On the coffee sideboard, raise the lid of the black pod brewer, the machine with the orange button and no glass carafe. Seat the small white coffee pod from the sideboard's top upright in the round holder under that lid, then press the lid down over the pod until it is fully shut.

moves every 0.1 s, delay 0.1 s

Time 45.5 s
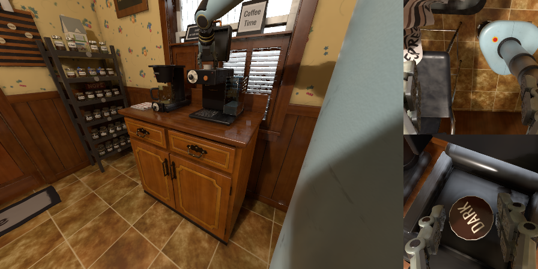C527 R509498446507571570599500489060e557438348 L417499180500600500552500585104e451419112

R501497497
R500495495
R499492493
R499490492
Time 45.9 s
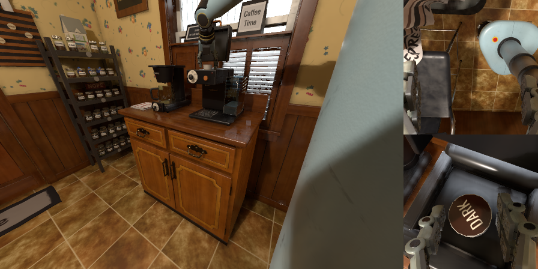C527 R509496444507571571599500489060e559438348 L417499180500600500552500585104e451419112

R499488492
R500487491
R499486490
R499485490501500500500
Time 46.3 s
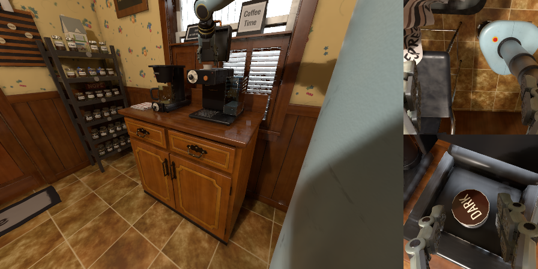C527 R509491440507571570599500489060e561436346 L417499180500600500552500585104e451419112

R498485490
R498485490501500500500
R498485490501500500500
R498485490
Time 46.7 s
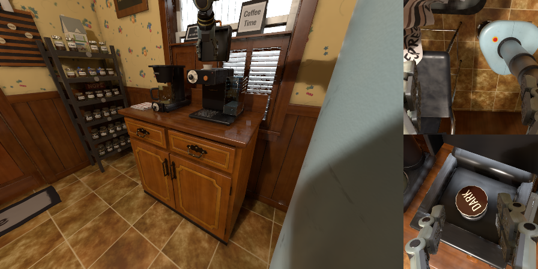C527 R508484436507569572599500490060e564434344 L417500180500600500552500585104e451419112

R498486491501500499500
R498486492502501499500
R498487493
R498487493501500500500
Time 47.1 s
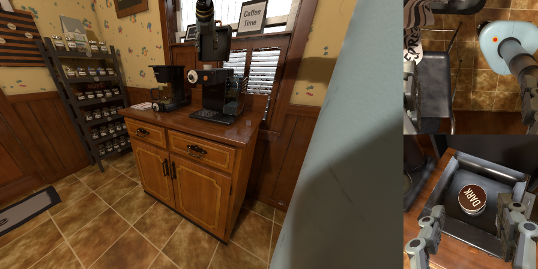C527 R507479433508568573599500489060e564431342 L417500180500600500552500585104e451419112

R499488494
R500490495
R500494497
R500497499
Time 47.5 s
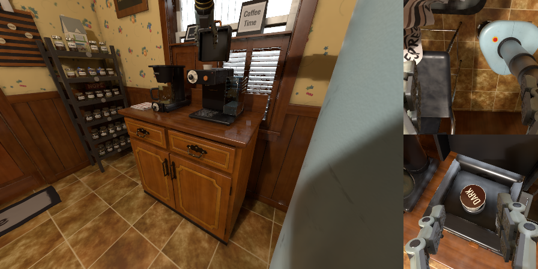C527 R507475431508567573599500489060e565430341 L417500180500600500552500585104e451419112

hold
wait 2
R500496500501500500500e501497500 L500496500e501496500
R500488500e501489499 L500488500e501488500
R501479500e500479498 L501479499e503478501
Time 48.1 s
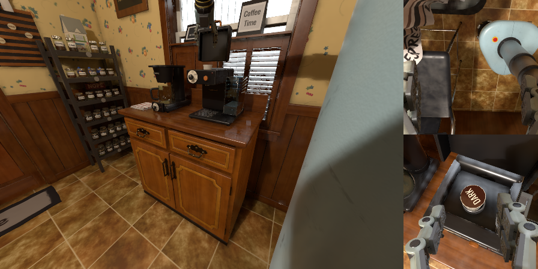C527 R507475431508567574599500489060e565429341 L417499180500600500552500585104e451418112

R501473499e499473497 L501474499e505471503
R500472499e498473497 L500472500e506470504
R500475500e498475498 L500475500e504473503
R500478501e498476499 L500478500e502475502
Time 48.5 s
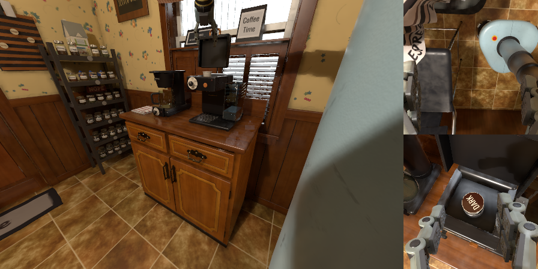C527 R506473431508567574599500489060e564427340 L417498180500600500552500585104e453415113

R500480500e499478500 L500480500e499477501
R500485500e500480501 L500485500e495480500
hold
hold
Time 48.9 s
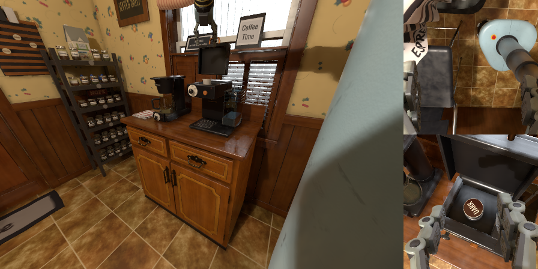C527 R506475431508567574599500489060e564428340 L417500181500600500552500585104e451416114

hold
R500498500
hold
R500498499500500501500
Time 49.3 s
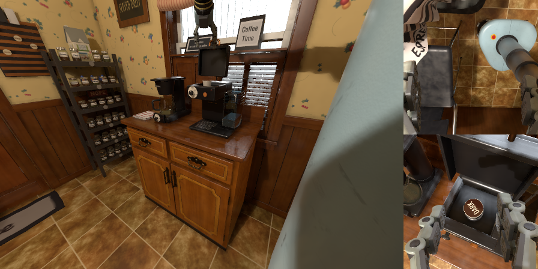C527 R506475431508567574599500489060e564429340 L417500181500600500552500585104e452417114

R500497500500502503500
R501496501499505505497
R502495502499507507500
R502494502500507508500
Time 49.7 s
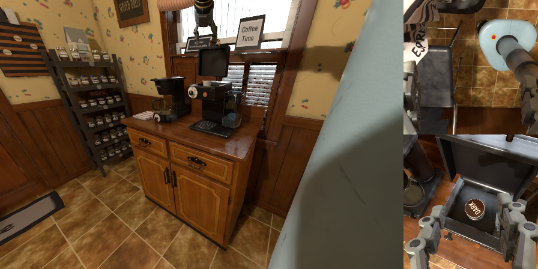C527 R506474432508568573599504485057e563428340 L417500181500600500552500585104e452417114

R502494501500508509500
R502494502500508510496
R502493503500509510500
R502493503500509511500
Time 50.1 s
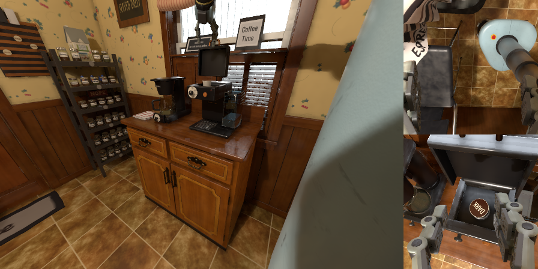C527 R507472433507569572595517474053e563427340 L417500181500600500552500585104e452417114

R502493503500510511500
R503494503499511512495
R503493504499511512500
R503493505500511513497
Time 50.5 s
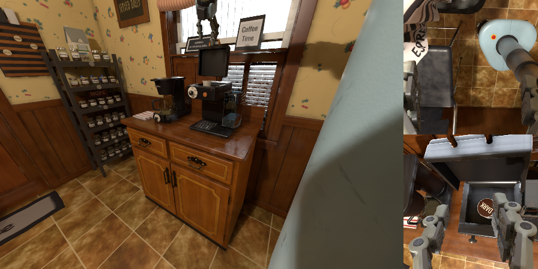C527 R508470434506571570586532460048e562426339 L417500181500600500552500585104e452417114

R504493506500511513500
R504494506500512513500
R504494506500512513500
R504494507500512513495
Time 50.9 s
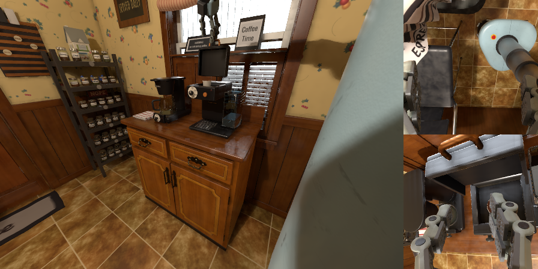C527 R509467436505572569573545449045e562426339 L417500181500600500552500585104e452417114

R504495507499512514500
R504496507499512514497
R504496507500512514500
R505496507500512514497
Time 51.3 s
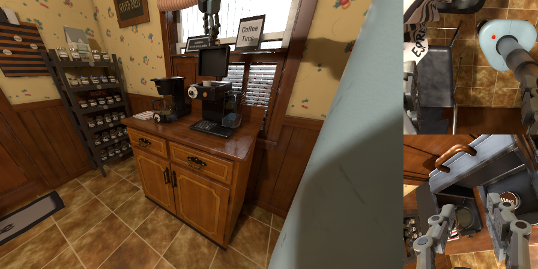C527 R511465439502573568550558436038e561427340 L417500181500600500552500585104e452417114

R505496508500512514500
R505497508500512514500
R504497508500512513500
R504497508499512513496
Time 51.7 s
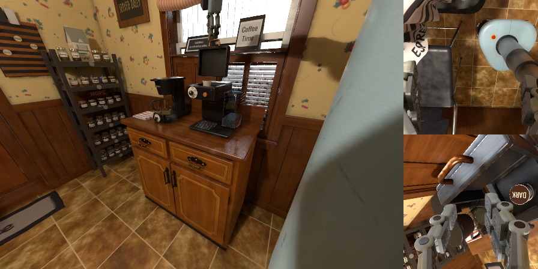C527 R513464443499574568526566429035e561428340 L417500181500600500552500585104e452417114

R505497508499512513500
R505497509500511513500
R505497510500511512500
R505497510500510512497
